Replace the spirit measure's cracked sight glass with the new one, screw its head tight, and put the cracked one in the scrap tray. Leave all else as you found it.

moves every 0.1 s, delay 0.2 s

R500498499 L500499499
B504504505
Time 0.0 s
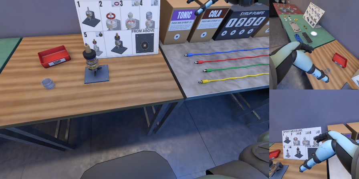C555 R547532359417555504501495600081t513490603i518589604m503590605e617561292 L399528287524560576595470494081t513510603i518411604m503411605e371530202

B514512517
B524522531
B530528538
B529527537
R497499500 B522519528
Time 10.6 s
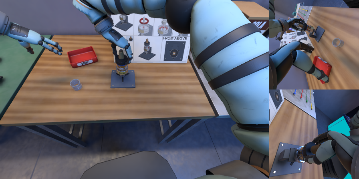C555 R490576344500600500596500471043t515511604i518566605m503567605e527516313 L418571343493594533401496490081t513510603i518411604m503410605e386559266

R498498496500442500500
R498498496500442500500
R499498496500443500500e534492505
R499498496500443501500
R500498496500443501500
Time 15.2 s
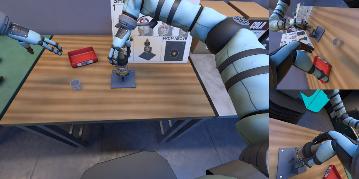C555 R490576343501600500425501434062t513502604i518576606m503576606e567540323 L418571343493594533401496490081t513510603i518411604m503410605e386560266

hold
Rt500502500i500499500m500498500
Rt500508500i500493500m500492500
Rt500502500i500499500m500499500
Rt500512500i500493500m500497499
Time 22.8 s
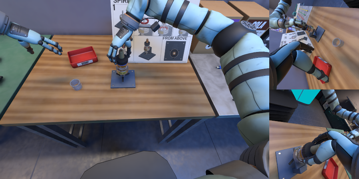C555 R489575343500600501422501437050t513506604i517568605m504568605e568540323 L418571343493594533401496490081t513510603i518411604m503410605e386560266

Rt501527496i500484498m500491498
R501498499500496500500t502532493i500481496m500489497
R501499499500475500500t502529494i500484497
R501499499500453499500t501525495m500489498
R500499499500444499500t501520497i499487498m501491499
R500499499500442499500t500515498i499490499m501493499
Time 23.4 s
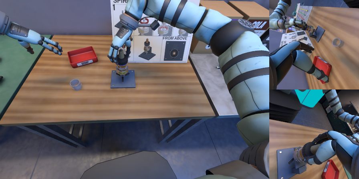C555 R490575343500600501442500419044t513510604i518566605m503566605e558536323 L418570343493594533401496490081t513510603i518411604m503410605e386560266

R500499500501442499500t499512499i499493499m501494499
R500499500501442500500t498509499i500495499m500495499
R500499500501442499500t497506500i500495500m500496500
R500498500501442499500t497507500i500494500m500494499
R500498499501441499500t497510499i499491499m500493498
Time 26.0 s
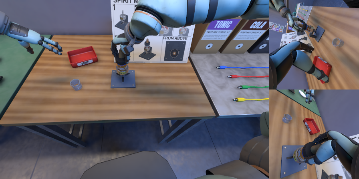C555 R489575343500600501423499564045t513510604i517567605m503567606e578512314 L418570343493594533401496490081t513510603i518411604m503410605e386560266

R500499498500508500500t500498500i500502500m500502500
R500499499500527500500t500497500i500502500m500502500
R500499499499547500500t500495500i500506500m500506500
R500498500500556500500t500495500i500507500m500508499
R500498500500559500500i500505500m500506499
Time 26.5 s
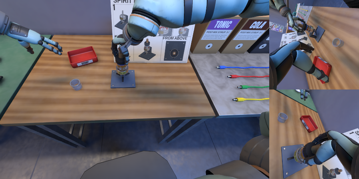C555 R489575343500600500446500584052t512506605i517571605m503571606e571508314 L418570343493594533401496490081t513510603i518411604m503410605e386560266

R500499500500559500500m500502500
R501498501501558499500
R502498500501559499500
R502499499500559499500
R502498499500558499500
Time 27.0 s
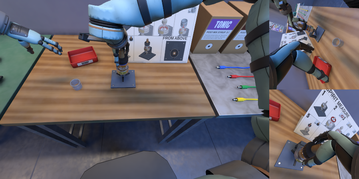C555 R489575344499600500550501586062t512502605i517576606m503577606e545504313 L418571343493594533401496490081t513510603i518411604m503410605e387560266

R502498499500558500500
R502499499500558500500
R502499499500557500500
R502499498500557500500
R502499498500556500500
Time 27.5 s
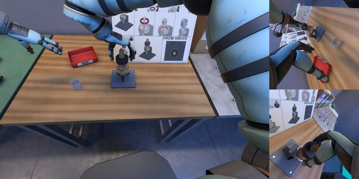C555 R490574344499600500600501492062t512502605i517576606m503577606e528512311 L418570343493594533401496490081t513510603i518411604m503410605e387560266

R503500498500556500500
R503500498500557500500e520526516
R503500497499557501500
R504500497499556501500
R504499498500557501500
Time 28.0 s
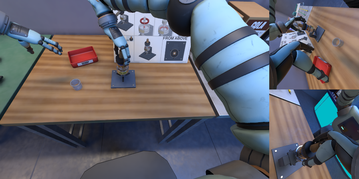C555 R490575344500600501537501407062t512502605i517576606m503577606e536525319 L418571343494594533401496490081t513510603i518411604m503410605e387560266

R502499498500557501500
R501498497500557502500
R500497497500554502500
R500496498500534502500
hold
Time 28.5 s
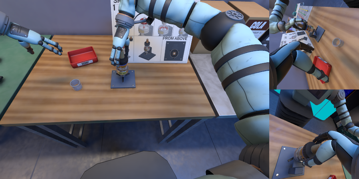C555 R490575343501600500435501424062t512502605i517576606m503577606e565538323 L418571343494594533401496490081t513510603i518411604m503410605e386560266

hold
hold
hold
hold
Rt500505500i500496500m501495500
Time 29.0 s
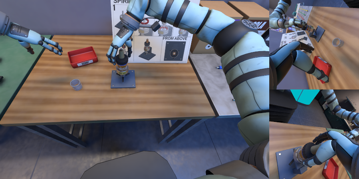C555 R490575343500600500422500438062t512502605i517576606m503577606e568539323 L418571343494594533401496490081t513510603i518411604m503410605e386560266

hold
Ri500496500m500495500
Rt500504500i500496500m500495500
Rt500504500i500496500m500495500
Rt500504500i501496500m500495500
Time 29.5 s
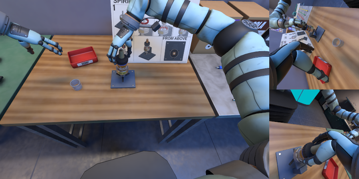C555 R490575343500600500422500437053t512507605i517572605m504572606e568539323 L418571343493594533401496490081t513510603i518411604m503410605e386560266

Rt500499500i501495500m500494500
Ri500495500m500499500
Rt501505500i500497500m500498499
Rt501519498i499491499m500494498
Rt502530494i499484497m500490497
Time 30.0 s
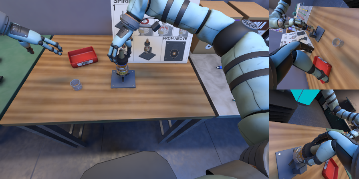C555 R490575343500600500422500437048t512507605i518567606m503568606e568539323 L418571343493594533401496490081t513510603i518411604m503410605e386560266

Rt502533492i499481496m500489497
R501499499501487500500t503533492i500479495m500487497
R501499499501463500500m501486497
R501499499500447499500
R501499500500443499500m501487497
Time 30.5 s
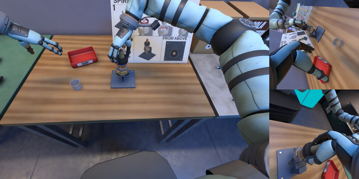C555 R490575343499600500441500419044t512510605i518566605m503567605e561537324 L418571343493594533401496490081t513510603i518411604m503410605e386560266

R501499500501442500500
R501498499501442500500
R500498500501442499500
R499498500502442499500
R500497499502442499500
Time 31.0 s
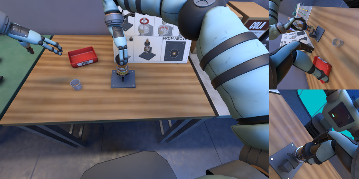C555 R490575344499600499546500411044t514510605i519567605m503567606e531523317 L418571344493594533401496490081t513510603i518411604m503410605e386560266

R500497499501441499500
R500497499501441499500t500531491
R500497499501442500500e513479496
R499497499501441500500
R499497498501441500500
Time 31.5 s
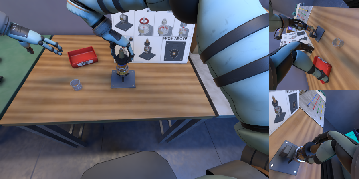C555 R490575344500600500600500501044t513511605i519567605m503567606e529510311 L418571343494594533401496490081t513510603i518411604m503410605e386560266

R499497498501442500500e534487503
R499496498501442501500
R499496497500442501500
R499496497500442500500
R500496497500442500500
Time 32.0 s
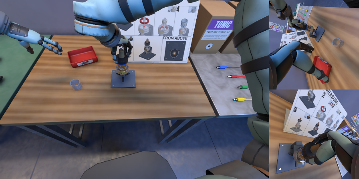C555 R489574344500600500542500591044t511511604i518567605m503568606e549503312 L418570343494594533401496490081t513510603i518411604m503410605e386560266

R500496497500442501500
R501498497499443500500
R502499497499443500500t506531492i498478495m501485496
R501498498500456501500
R501498499500480502500
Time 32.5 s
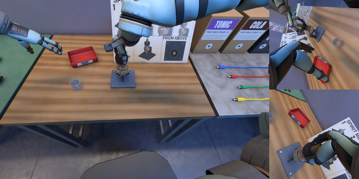C555 R489574343501600500437500578044t510511604i518567605m503568606e575509313 L418570343493594533401496490081t513510603i518411604m503410605e386560266

hold
hold
R500498498500500500500
hold
hold
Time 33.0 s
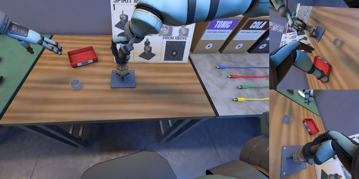C555 R489573343499600501424499565044t512511604i517567605m503567606e578511313 L418570343493594533401496490081t513510603i518411604m503410605e386560266

R500490498 Lt500495501i500505501m500506500
R502481498 Lt500489501i500511501m500511500
R513477498502502501500 Lt500492501i500509501m500512500
R527478499504504501500 L504498498t500495500m500505500
R542485499506505501500 L519496498500503500500t500499500i500499500m500501500
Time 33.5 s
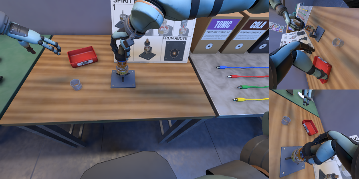C555 R492567343499600502424497565044t513510604i517567605m503567606e582509311 L418570343494594533401496490069t513502605i518421606m503420605e386560266

R552492499507506502500 L535495499500506500500t500491501i500505500m500502500
R556496499507506502500 L546494499500508499500t500498500i500501500m500502500
R556499498508506502500t501532492m501487497 L552493498501509499500t500494500i500503500m500503500
R555501498508507501500 L553494498501510499500t501484499i500510500m500507499
R554501498507507501500 L553495497500510499500t500499500i500501500m500501500
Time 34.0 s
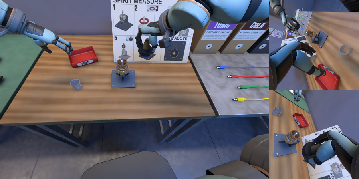C555 R518563343495599517432485572044t513510604i517567605m503567606e606511296 L437568343498594534400497502060t513496605i518423606m504424605e392561272

R550502498507506501500 L553496497500509499500t500506499m500498500
R543502498506505501500 L553496498500509499500t499510500e531502520
R525501499503503500500 L552497498500510498500
L551499498501510498500t500502500i500499500
L550503498501509499500
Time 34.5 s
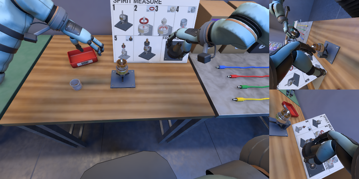C555 R541564344495596528440475576044t512510604i517566605m503567606e621519277 L467567343505594533402498520061t513497605i518425606m503424605e407560284

R498498499 L548508498500509499500
L534518498500507499500
L517527498501504499500
L505527498
L500522498
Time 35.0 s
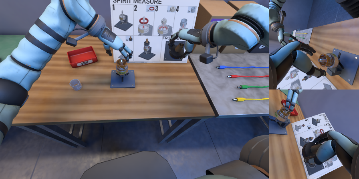C555 R541565344495596528440475576044t512510604i517566605m503567606e621519277 L488575343511594532406499534061t513498605i518424606m503424605e420563289

L499512498
hold
hold
L499498499
R499498498
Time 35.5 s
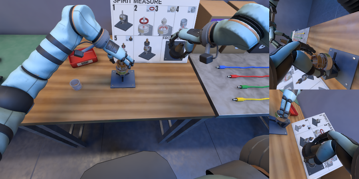C555 R542565344496596528440475576044t512510604i517566605m503567606e622519277 L489582343512594532406500534061t513498605i518424606m503424605e421568287

hold
R498498498 L498498498
R497497498 L497498498
hold
hold
hold
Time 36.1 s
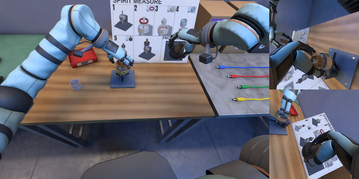C555 R541564344496596528440475576044t512510604i517566605m503567606e621518278 L488582343512594532406500534061t513498605i518424606m503424605e420568287

Lt500496500i500502500m500505500
Lt500490500i500508500m500510500
Lt500489500i500510500m500512500
Lt500491500i500510500m500505500
Lt500497500i500504500m500504500
Lm500501500
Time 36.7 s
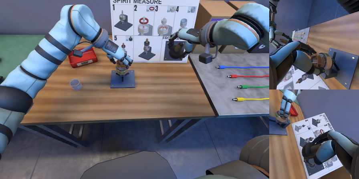C555 R541564344496596528440475576044t512510604i517566605m503567606e621519278 L488582343512594532406500534041t513488605i518434606m504434605e420568287

Lt501488498i500509498m500505499
Lt502476494i499516496m500509498
L499495499t502474493i499517496m500510498
L499487499t501476494m500510498
L499478498t500481496i500513498m500508499e504490504
L499468498t500486497i500510498m501507498
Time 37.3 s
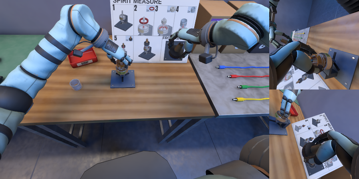C555 R541564344496596528440475576044t512510604i517566605m503567606e621518278 L488581343512594532406500534037t513485604i517436605m503435605e420566288

L495467502500496500500t500490498i500507499m501505499
L483477510500489500500t500493499i500505499m501504499
L473489517500484500500t500494500i500503500
L468498520500482500500t500495500i500502500m500503500
L468503520500482500500
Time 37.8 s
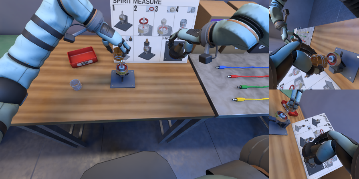C555 R541564344496596528440475576044t512510604i517566605m503567606e621519278 L483568346508594533403500523038t513487604i518437605m504436605e418559289

L469505520501482500500t500494499
L469506519501482500500m500503499
L469507519501482500500
L470508519501482500500
L469509520500481500500t501492499i500504499
